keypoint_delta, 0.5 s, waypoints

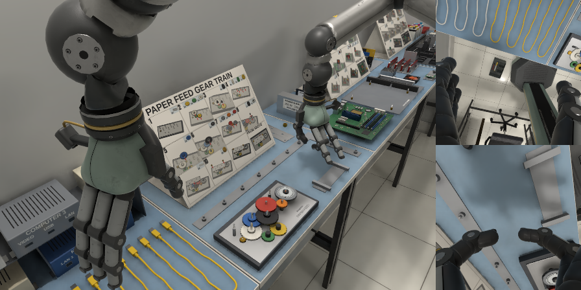R 252 544 803, 2 100 -2, 48 -3 -88, 23, tips 0 -21 129, 23 102 129, 0 20 130, -23 102 129. L -114 306 287, 0 100 0, 49 0 87, 126, tips 0 76 145, 23 -74 147, 0 -74 147, -23 -74 147. Base. Camera 1426, -3 55 84, 100 5 0

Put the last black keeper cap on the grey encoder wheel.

R563513585491500497511499500t500499500i500501500m500500500r500499501 L500500500 B500500500
